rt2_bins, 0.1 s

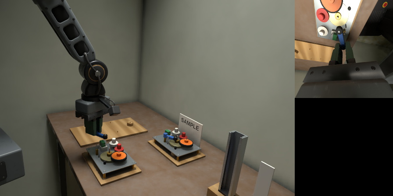R 386 -104 113, 0 1 -100, -98 -18 0, 13. Base. Camera 22 -636 422, 72 62 -30, 67 -74 6

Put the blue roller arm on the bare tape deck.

0 127 127 123 127 127 128 232 128 128 128
